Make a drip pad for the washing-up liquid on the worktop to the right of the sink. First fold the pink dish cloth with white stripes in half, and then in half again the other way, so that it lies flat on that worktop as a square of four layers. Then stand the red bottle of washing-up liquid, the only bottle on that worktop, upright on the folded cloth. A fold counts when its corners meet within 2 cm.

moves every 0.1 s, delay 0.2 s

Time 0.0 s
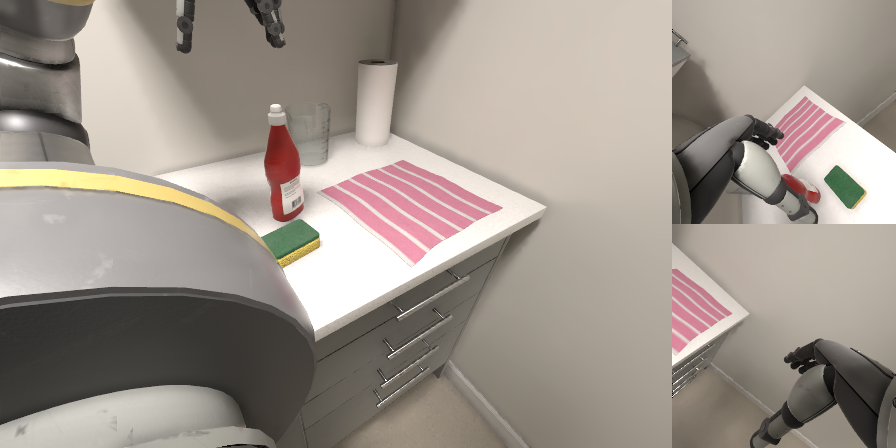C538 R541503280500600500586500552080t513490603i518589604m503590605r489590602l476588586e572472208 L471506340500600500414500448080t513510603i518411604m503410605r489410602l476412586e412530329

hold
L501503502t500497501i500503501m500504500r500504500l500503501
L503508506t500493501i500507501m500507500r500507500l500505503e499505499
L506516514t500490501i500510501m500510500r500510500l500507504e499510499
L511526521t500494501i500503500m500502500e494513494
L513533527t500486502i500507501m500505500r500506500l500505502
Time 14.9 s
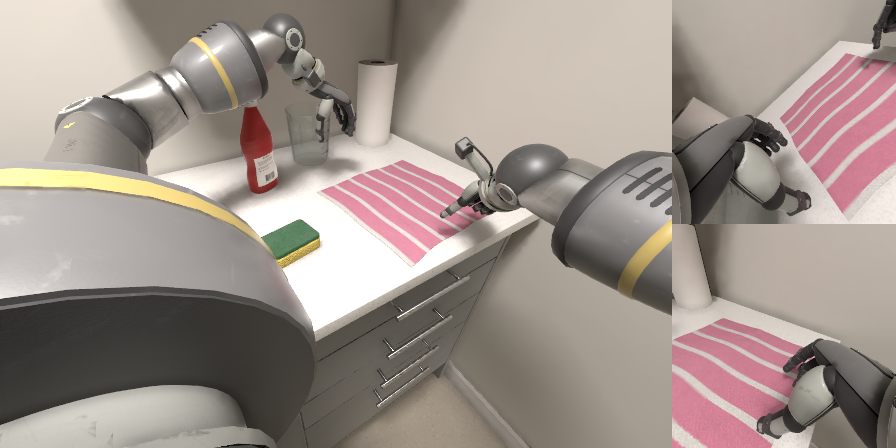C538 R555573360463584541574500567041t513503605i513575605m505537562r492533556l482533550e572535249 L501556403500600500416500445060t513497604i518425606m503424605r490424602l477423591e427532340

R502504506497501498500 L534530516501498499500
R502503504498501498500 L529526514501498500500e527493510
R502502503 L520519510e522492507
R501500502499500499500 L512509506
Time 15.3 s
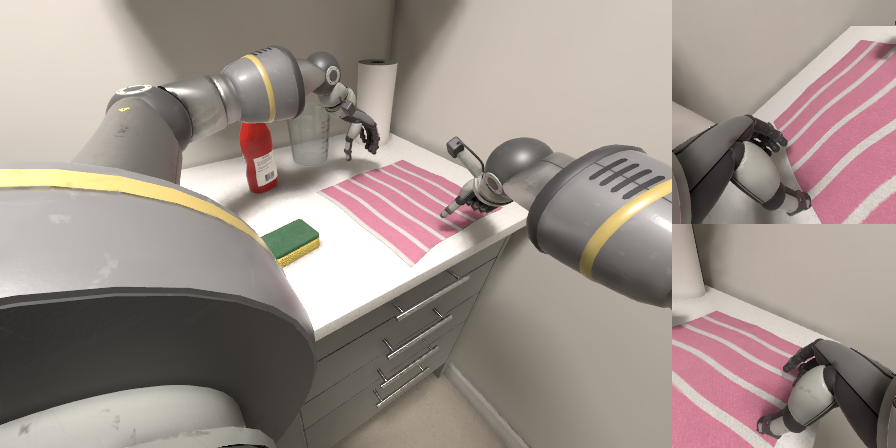C538 R557575363468587536575500566041t513503605i513575605m505537562r492533556l482533550e566535253 L516570411500600500418500443060t513497604i518425606m503424605r490424602l477423591e439530346

L504505502
hold
hold
hold
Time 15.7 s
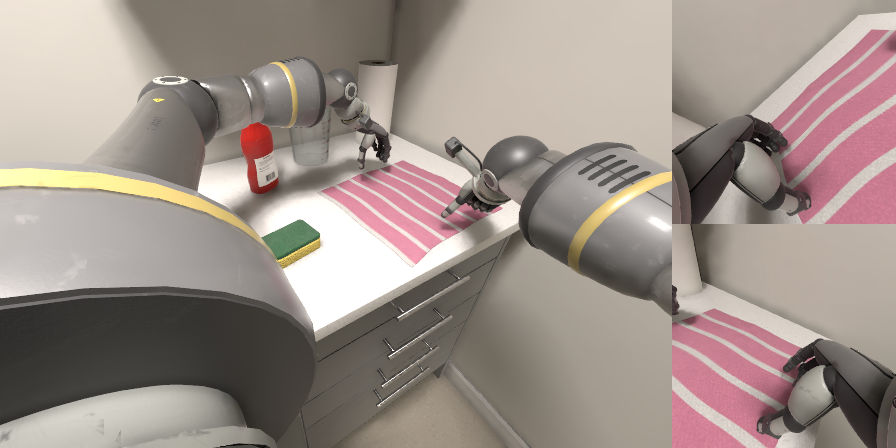C538 R558576364469589535576500565041t513503605i513575605m505537562r492533556l482533550e564536255 L522576414500600500419500442060t513497604i518425606m503424605r490424602l477423591e446528348

hold
hold
R500501500
L499499500
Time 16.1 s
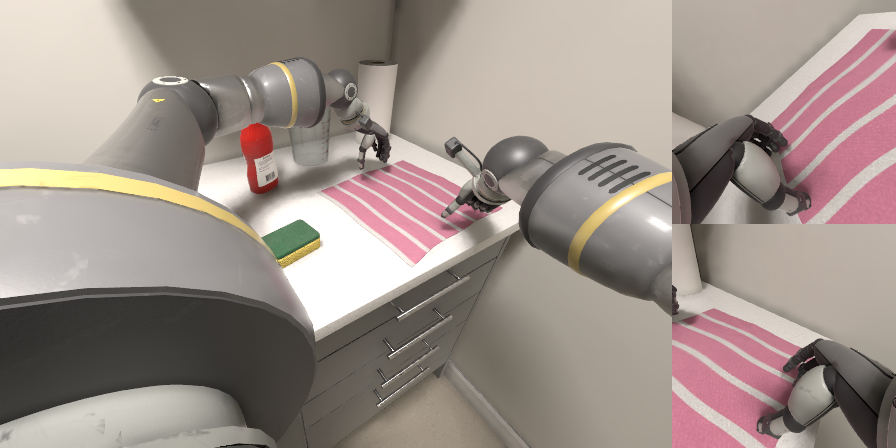C538 R558576364469588535576500565041t513503605i513575605m505537562r492533556l482533550e564536254 L522576414500600500419500442060t513497604i518425606m503424605r490424602l477423591e446528348

hold
hold
hold
R500509500t500501500i500498500 L500510500t500497501m500502501r500501500l500501500
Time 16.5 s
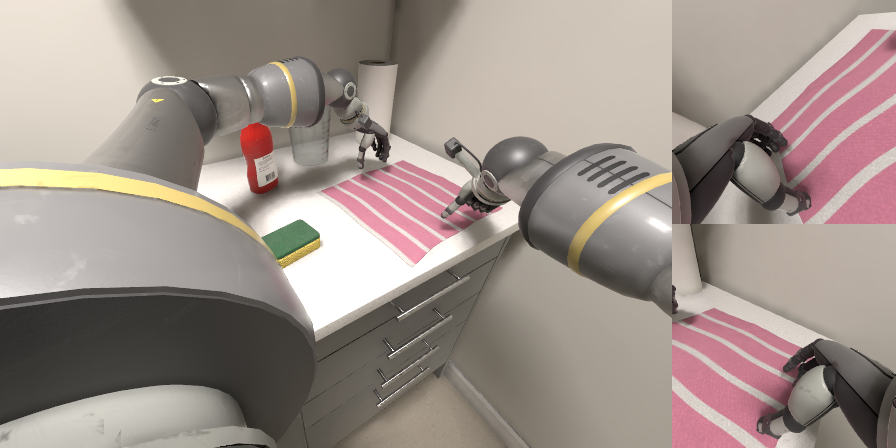C538 R558576364469588535576500565041t513503605i513575605m505537562r492533556l482533550e564536254 L522576414500600500419500442060t513497604i518425606m503424605r490424602l477423591e446528348

R500518500t500504500i500494500 L500519500t500493501i500504500m500505501r500504500l500505501
R500522500 L501522500t500494500m500505500r500505500l500504501
R500519500t500504500i500495500 L501519500m500505500r500505500l499506500
R500514500t500503500i500495500 L500514500t500497500i500504500m500505500r500505500l499505500
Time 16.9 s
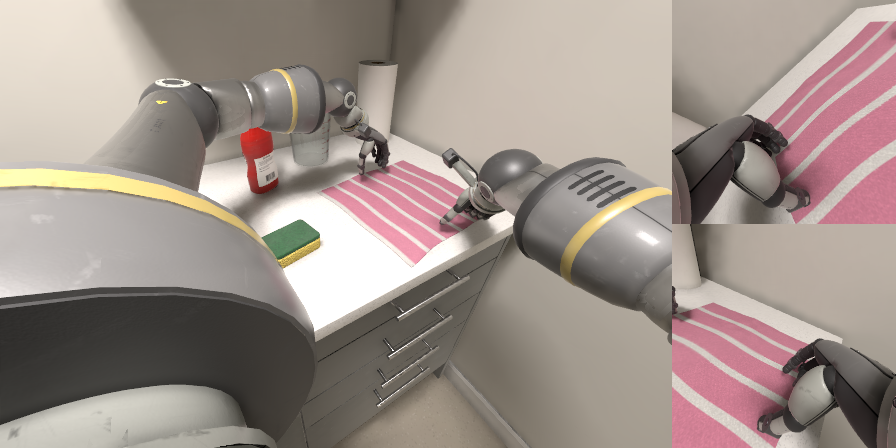C538 R558581364469589535576500565037t513505605i513572605m505537562r492533556l482533550e564538254 L522581414500600500419500442054t513493605i518426606m503427606r490426602l477426591e446529348

R500509500t500503500i500495500 L499509500t500496500i500504500m500505500r500505500l500504500
Rt500503500i500495500 L499505500t500496500i500504500m500505500r500505500l500505500
Rt499504500i499495500 Lt500496500i500504500m500505500r500505500l500505500
R500505501t499505500 Lt500496500i500505500m500505500r500505500l500505500
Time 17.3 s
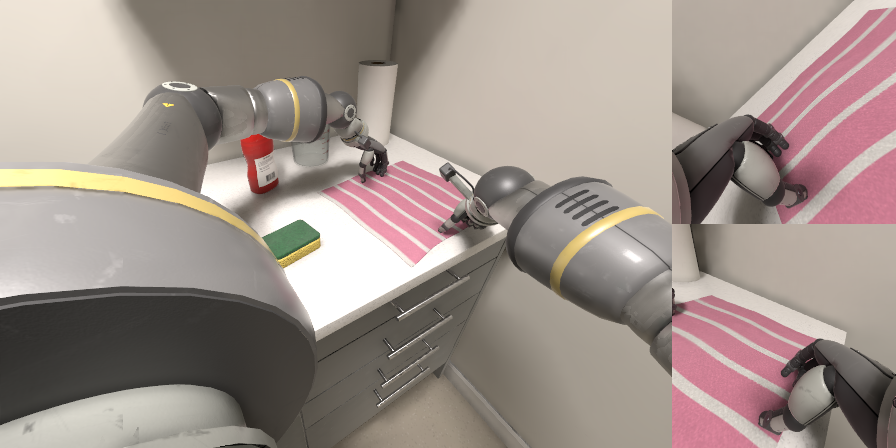C538 R558586365469588535576500565031t514508605i513567605m505537562r492533556l482533550e563542255 L522586414501600500419501442044t513489605i518431606m503433605r490433602l477432592e447530349

Ri500495500 Lt500496500i500505500m500505500r500505500l500505500
Rt499505500 Lt500496500i500505500m500505500r500505500l500505500
Rt499505500 Lt500495500i500506500m500505500r500505500l500505500
Lt500495500i500506500m500505500r500505500l500505500
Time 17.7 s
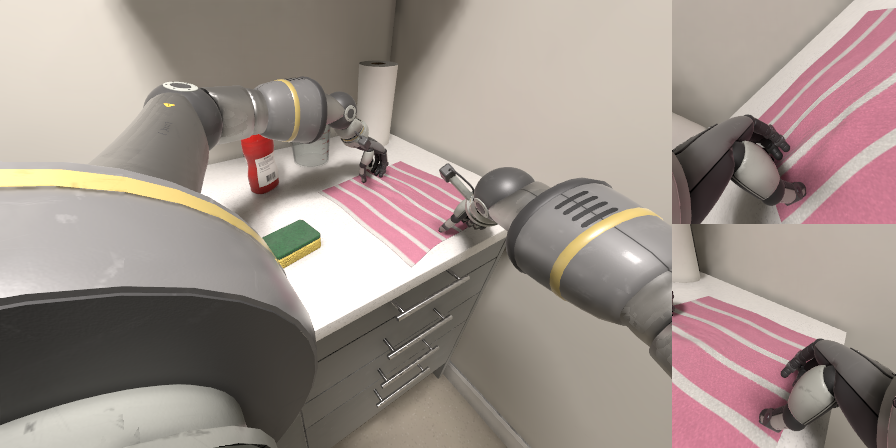C538 R558586365469588536576500565029t514509605i513566606m505537562r492533556l482533550e563542255 L522586414501600500419501442037t513487605i518435606m503438605r490438602l477438592e447530349

Lt500495500i500506500m500505500r500505500l500505500
Rt498505500i499495500 Lt500495500i500506500m500505500r500506500l500505500
Lt500494500i500506500m500505500r500505500l500505500
Lt500494500i500506500m500505500r500506500l500505500
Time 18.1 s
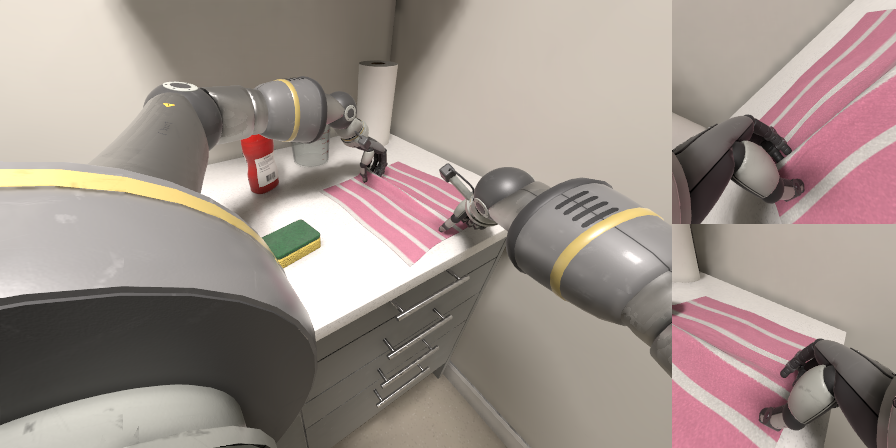C538 R558586365469588536576500565028t514511605i513566606m505537562r492533556l482533550e563542255 L522586414501600500419501442026t512482605i518442606m503444605r490445602l477445592e447530349

Rt498505500i499494500 Lt500494500i500506500m500505500r500506500l500505500
Lt500494500i500507500m500505500r500506500l500505500
Ri500493499 Lt500494500i500507500m500505500r500506500l500505500
Rt499506499i500491499 Lt500494500i500507500m500505500r500506500l500505500
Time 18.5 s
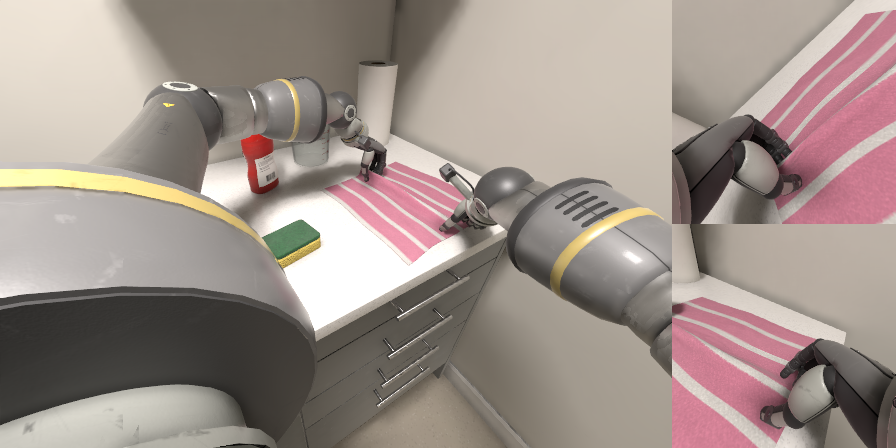C538 R558586365470588536576499565025t514513605i513565606m505537562r492533556l482533550e563542255 L522586414501600500419501442016t512477605i518448606m503450605r490451603l477450592e447530349

Lt500493500i500507500m500505500r500506500l500505500
Lt500493500i500507499m500505500r500506499l500505500
Rt498504500i499495500 Lt500493499i500507498m500505500l500505500
Rt499504500i500495500 Lt500493499i500506498m500506500
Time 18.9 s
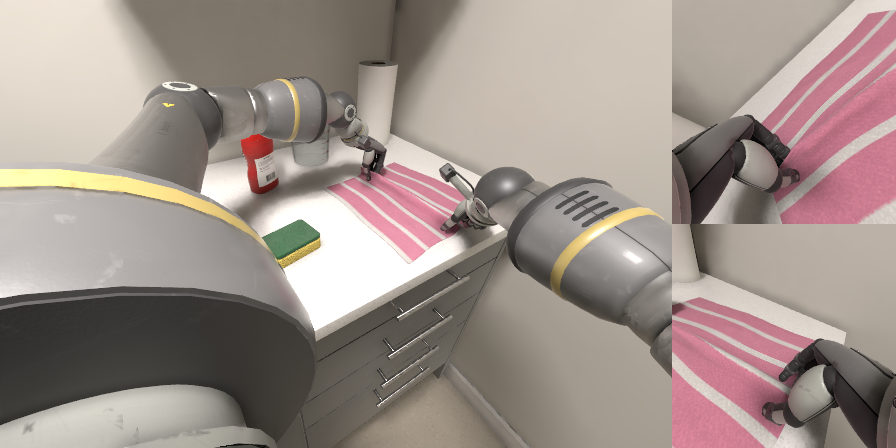C538 R558586365470588536576500565018t514517604i513559605m505537562r492533556l482533550e563542255 L522586414501600500419501442002t512471605i518455606m503456605r490458603l477456592e447530349

Ri500494500 Lt501489497i499506498m500503499r500501500
Rt499505500i500493499 Lt503471486i498515493m501507495
Ri500492499 Lt507457472i497524486m502511492
Rt499504500i500492499 L499505501t508454467i497527484m502513492
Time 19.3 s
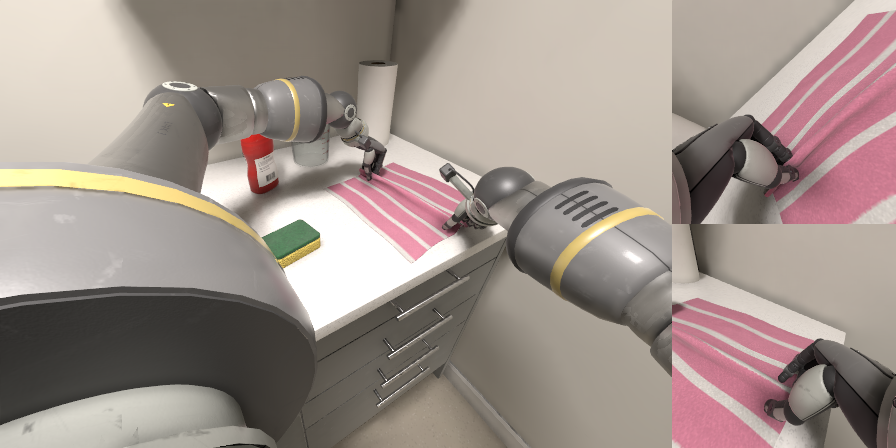C538 R558586365470588536576499565013t514521604i513557606m505537562r492533556l482533550e563542255 L522586414500600500419500442000t512469605i518457606m503459606r489461602l477460592e447530349

Rt499504500i500494500
Rt499504500i501495500
Rt499505500i501495500
Rt499506500i501494500 Lt509458469
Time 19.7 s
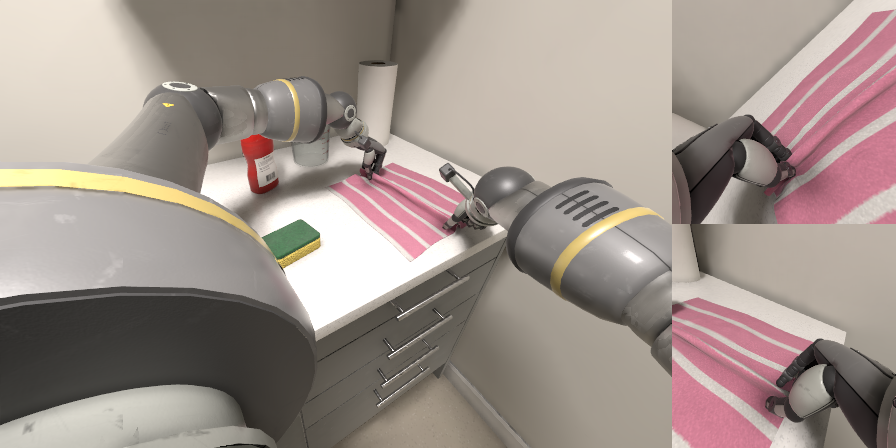C538 R558586364469588536576500565007t514524605i513550606m505537562r492533556l482533550e563542255 L522586414500600500419500442000t511465604i518458606m503458605r489462602l477460592e447530349

Ri500494500
Rt498506500i500494499
Rt498507499i501494498
Rt498507499
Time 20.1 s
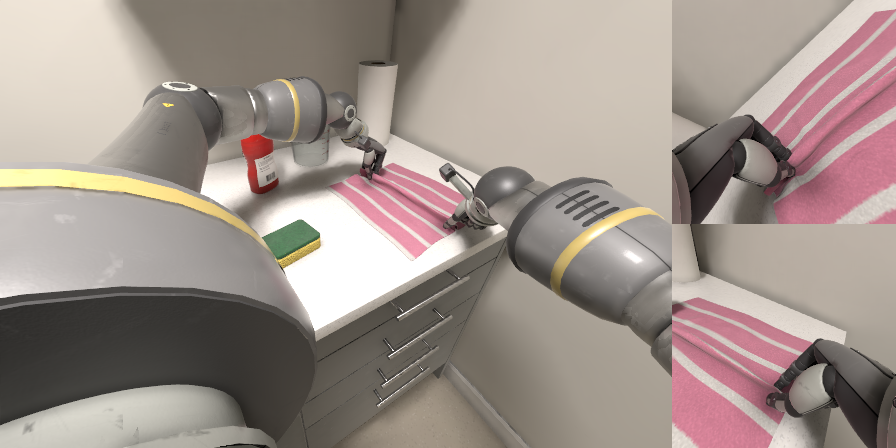C538 R558586364469588535576500565000t515528605i514544606m505537562r492533556l482533550e563542255 L522586414500600500419501442000t511465604i518458605m503458605r489462602l477460592e447530349

Rt498508499i501496499
Rt498506498
Rt500524489i504477489m500500498r500501498l500500498 L500504501
R500503501t503539476i508463474m500500497r500500497 L500502501
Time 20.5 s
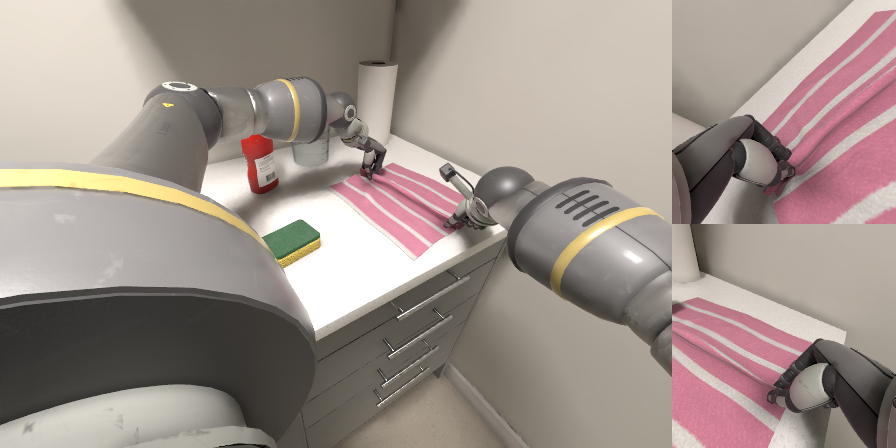C538 R558586364469588535576500565000t515531606i514544606m505537562r492533556l482533550e563542255 L522586414500600500419501442000t511465604i518458605m503458605r489462602l477460592e447530349

R500502501t505546467i510459464l501500498 L500501501
Rm500500497r500500498l501500498
Rm500500497r500500498
Rt506543468r500500498l500500498
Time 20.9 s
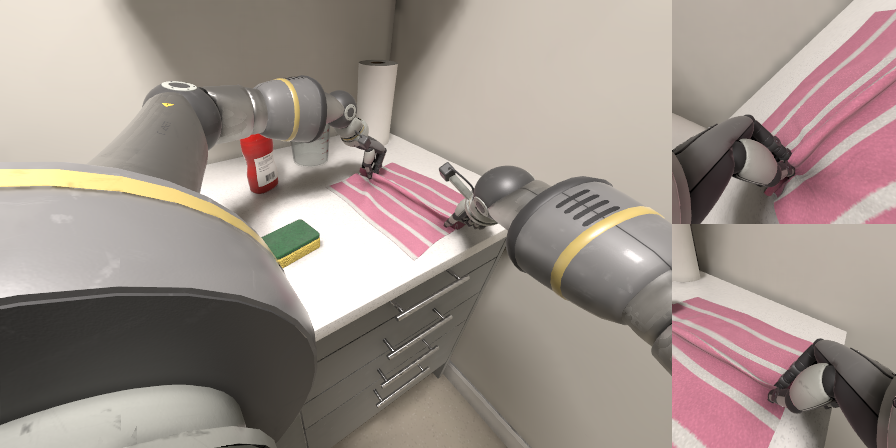C538 R558586364469588535576500565000t515533605i514543605m505537559r492534553l482533548e563541255 L522585414500600500419500442000t511464604i518458605m503458605r489462602l477460592e447530348

Rm500500497r500500498l500500498
Ri511457464r500500498
Rt505542469m500500498r500500498l500501498
Rm500500498r500500498
Rm500500498r500501498l500501498
Ri511457464
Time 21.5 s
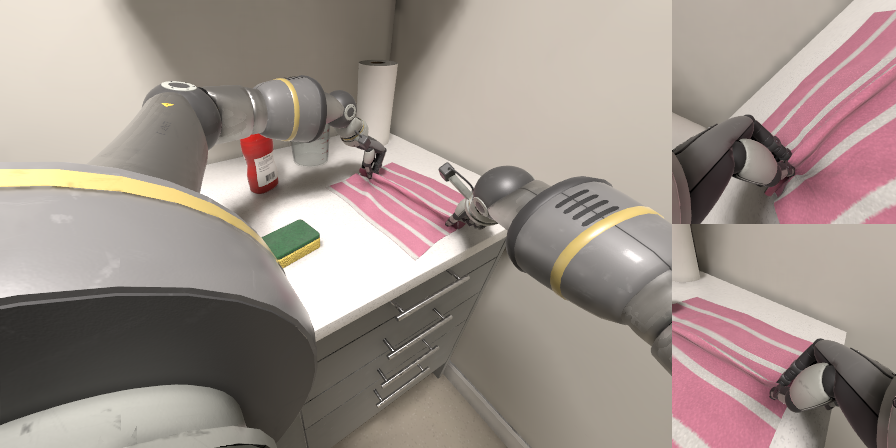C538 R558586364470588535576500565000t515535604i514545606m505537555r492533549l482534544e563541255 L522585414500600500419500442000t511464604i518458605m503458605r489462602l477460592e447530348

Rm500501499
Rm500501499r500501499l500501499
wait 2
R500497500r499501499 L500496500
R500491500i511457464 L500490500
R501483501501500499500t505539473i511458468 L500483500
R502476501t503532480i508463476m500500499r500501499 L500478500501499499500
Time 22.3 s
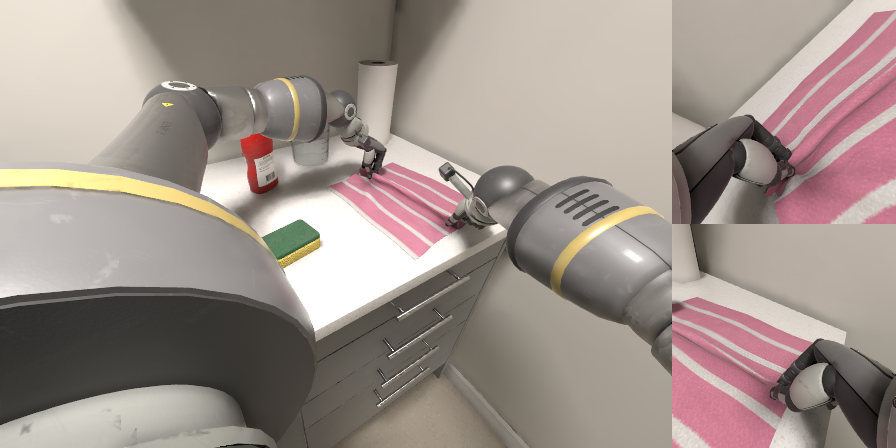C538 R558585364469588535576500565000t515535604i514545606m505538553r492535547l482535543e563541254 L522585414500600500419500442000t511464604i518458605m503457606r489462602l477460592e447530348

R504470501503499496500t501525487i506470484m500501498l500500499 L502472500502498497500
R506468501504498494500t500521490i505474487m500500499 L503468499503498495500
R506472501504498495500 L503471499504499496500
R503479501503499496500l500500501 L502478500503499497500
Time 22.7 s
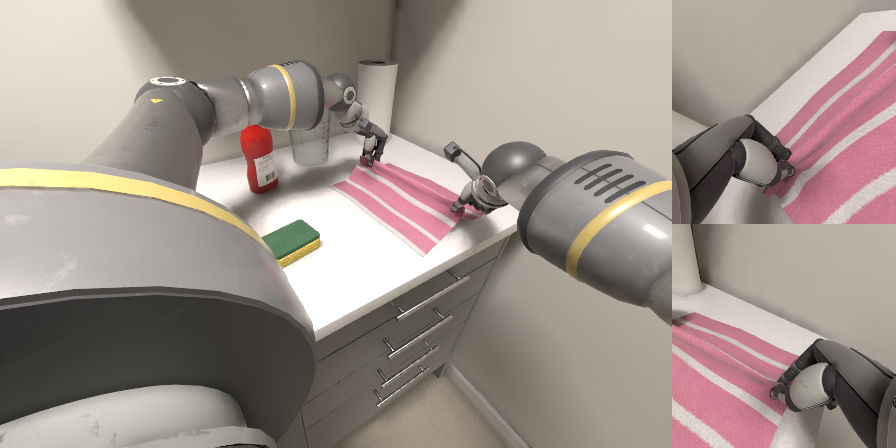C538 R559575365472589537575496566000t515535604i514545606m506538552r491536546l481536542e565536254 L522575414502600501420503441000t511464604i518458605m503457606r489462602l477460592e445528347

R502489501502499498500m500500501r500500501 L501489500
R501497501501500499500
hold
hold
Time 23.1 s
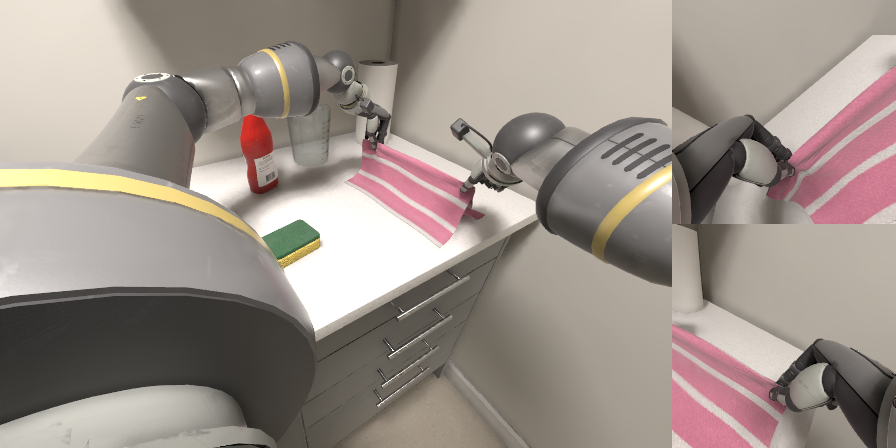C538 R561566365477588541573488567000t515534604i514544606m506538552r491536546l481536542e567532253 L523565414507600505421509440000t511464604i518458605m503457606r489462602l477460592e443527347

hold
hold
L501501501
hold
L501501500
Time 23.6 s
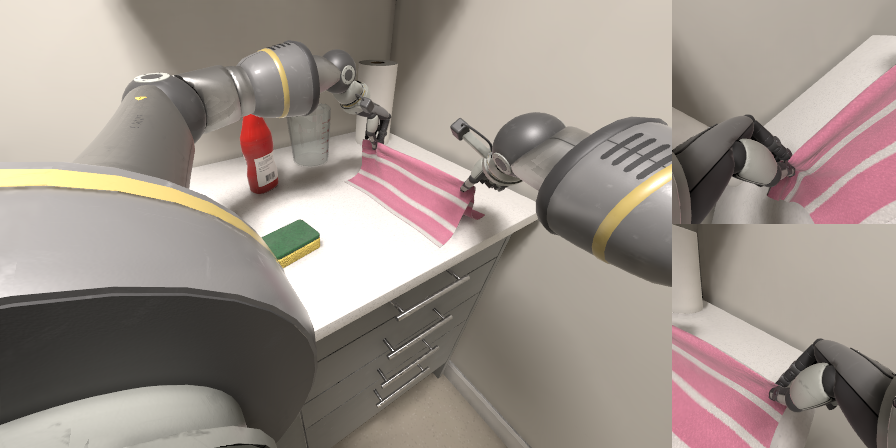C538 R560566365477588541573488567000t515534605i514544606m506538552r491536547l481536543e567532253 L523565414507600505421509440000t511464604i518458605m503457606r489462602l477460592e443527347

hold
hold
hold
R504495500501499499500 L503495500501499498500
R509489501503498497500 L506488500502499497500
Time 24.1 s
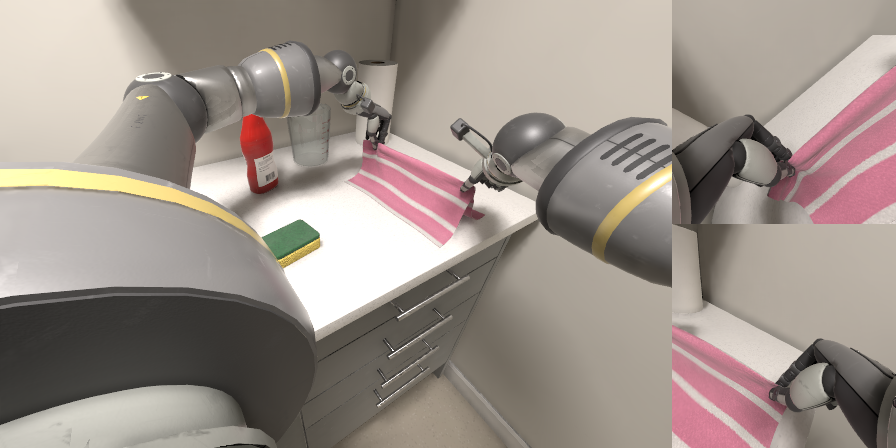C538 R560566365477588541574488567000t515534605i514544606m506538552r491536547l481536543e567532253 L524566414507600505421509440000t511464604i518458605m503457606r489462602l477460592e443527347

R516479503505497493500 L511479499504498495500
R522473504507496491500e507487495 L516473498506496493500
R526473505508496490500 L519473497507494492500
R527478504508495491500 L518479495506494493500
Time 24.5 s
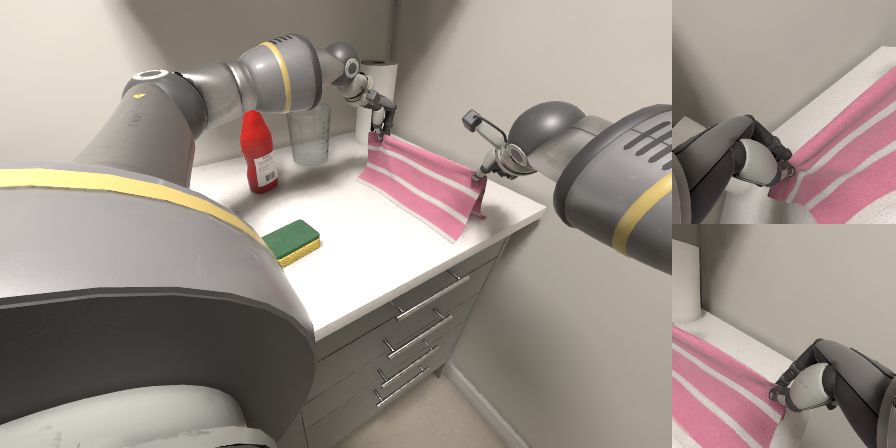C538 R566559366482587545570479568000t515534605i514544606m506538552r491536547l481536543e568530252 L527559414513599510423516438000t511464604i518458605m503457606r489462602l477460592e443526347

R519489500506495495500 L509492491503496496500
R507502494502497498500 L497506487500497499500
R492513487498499502500 L486516483498498502500
R482520481496499505500 L480521480496500504500
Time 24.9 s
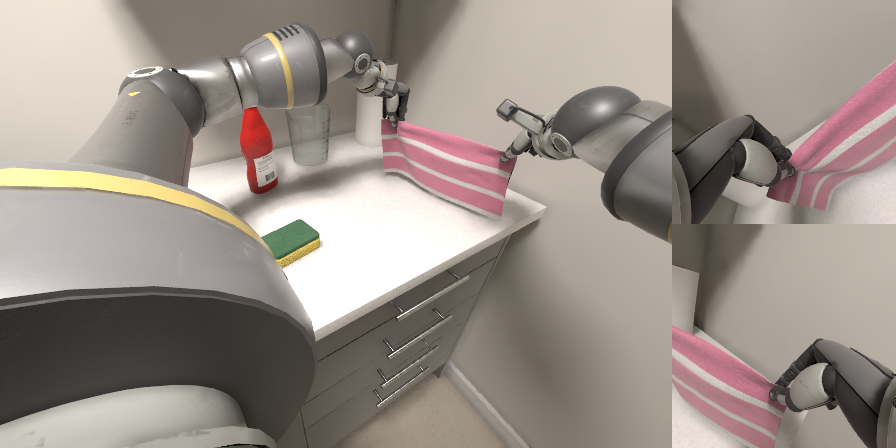C538 R575552367488584552562465570000t515534605i514544606m506538552r491536547l481536543e571527249 L533552411519596518430526434000t511464604i518458605m503457606r489462602l477460592e442525347

R479524478494500506500e514506488 L478524479495500505500
R478525478494500506500e512505489 L478524479496500505500
R477524479494500506500 L478524480496500505500
R477525478494500506500 L478523479495500504500
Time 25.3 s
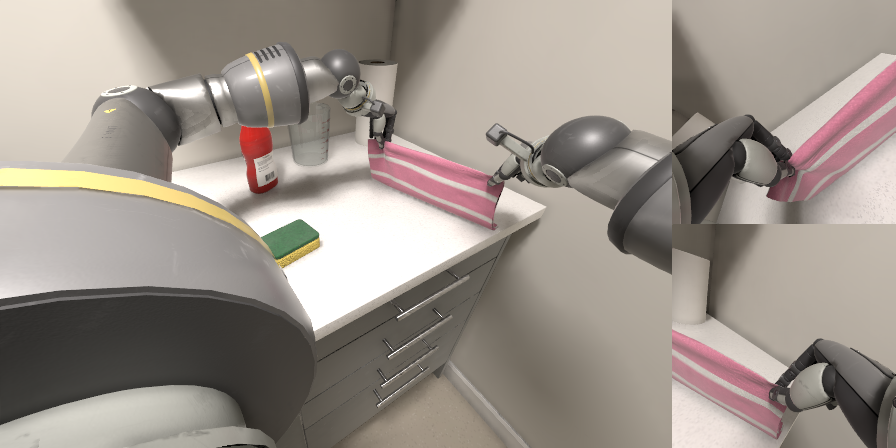C538 R567560359482586547564474573000t515534604i514544606m505538552r491536547l481536543e577530244 L524561402514598513429519432000t511464604i518458605m502457606r489462602l477460592e434530343

R478525479494500506500 L479523480495500504500
R479524480494500506500 L480523481496500505500
R481521481494500506500e505507494 L482520483496500504500
R483519483495499505500e504505495 L483518484496500503500
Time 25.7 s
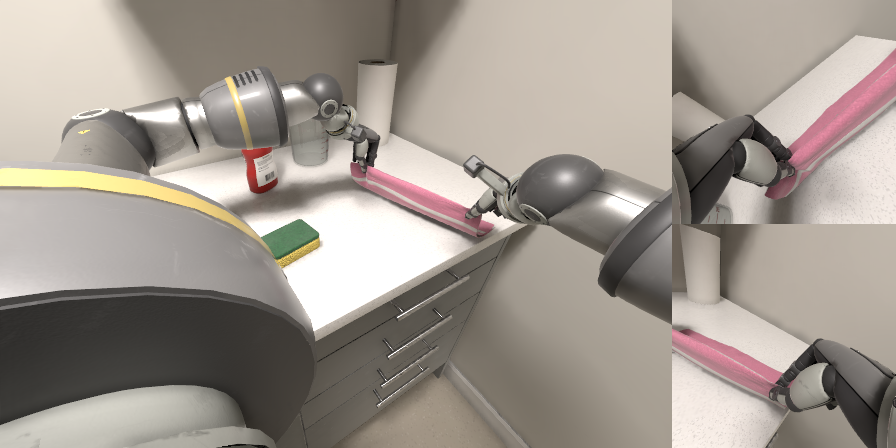C538 R557571349474588539566486574000t515534604i514544606m506538552r491536547l481536543e581535240 L515572392507600506428510431000t511464604i518458605m502457606r489462602l477460592e425536339

R485517485496500504500 L485516486497500503500
R486515487496500504500 L487514488497500503500
R490511491497499503500 L491511491498501503500
R494507495498500502500 L494507494
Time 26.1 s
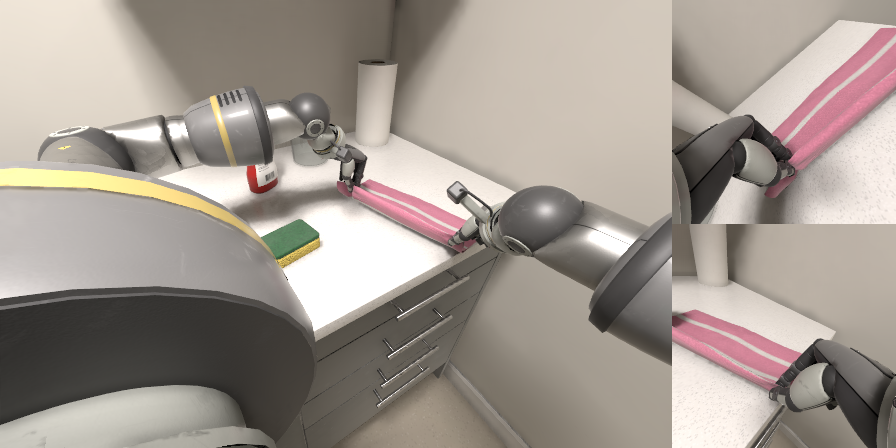C538 R549580341467588533566497575000t515534604i514544606m506538552r491536547l481536543e583538238 L507579386502600502428503431000t511464604i518458605m502457606r489462602l477460592e419540334

R497503497 L498503497499500501500
hold
L500500501
hold
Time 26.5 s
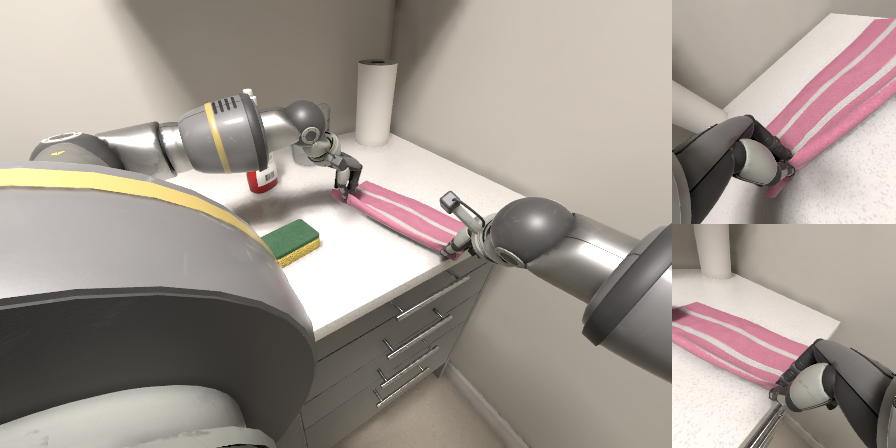C538 R547582339465588531566500575000t515534604i514544606m505538552r491536547l481536543e583540237 L505582383500600500427500431000t511464604i518458605m502457606r489462602l477460592e417541333

hold
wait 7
R499500499t500521490i504476488 L499500499t509460471i496525485m502514492l500499500
R498500498t499508496i502490496m500499503r500500501l501499502 L498500498t506475485i498512494m501503497r499491502l498493502
R497500496t498485501i499515501m500498506r500498505l502497503 L496500496t502505499i500487501m500484500r499479502l497478502
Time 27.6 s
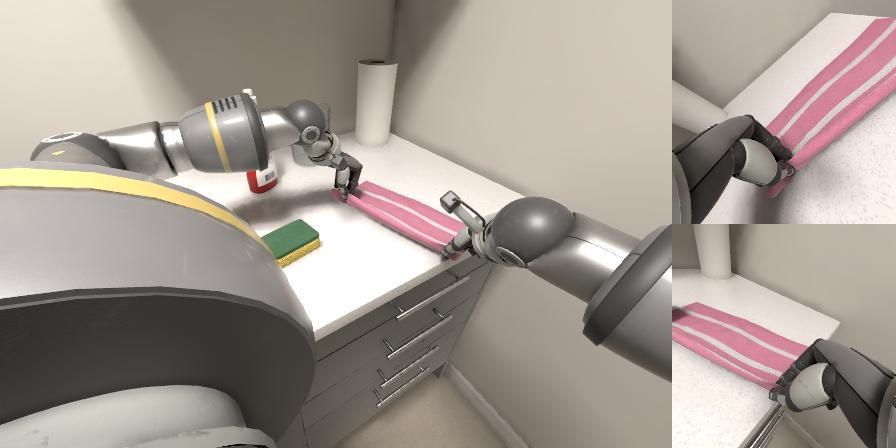C538 R547582339465588531566500575000t515534604i514544606m506538552r491536547l481536543e583540237 L505582383500600500427500431000t511464604i518458605m502457606r489462602l477460592e417541333

R495500495t497471500i498530500m500499509l501498506 L494500495t501526501i501473501m500474500r500469500l499472500
R492501493t497468500i498534499m500499507r500498506 L492500493t501532501i497471499m501477499r500478499l501478499
R491501491t499479499i499522498m500500502l500500503 L491501491i497479498m501484499r501490498l502488498
R489501489t500492499i500507499m500500502 L489501489t500511499i498492498m500494499r501495499l502493498
